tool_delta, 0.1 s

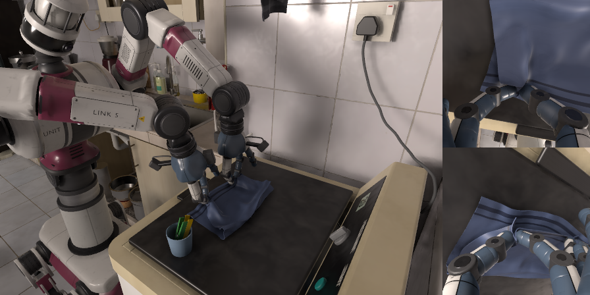R -54 415 558, 23 96 18, 6 -20 98, 0, tips 0 -11 145, 23 77 145, 0 6 147, -23 78 145. L 22 436 665, 2 100 3, -50 4 -87, 2, tips 0 13 145, 23 -88 140, 0 -7 145, -23 -88 140. Camera 459, -1 46 89, 100 3 0

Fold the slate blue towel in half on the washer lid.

R500500500500500500501t500517492i500500500m500474485r500500499 L500496500500500500535t500516500i500488491m500479501r500488491
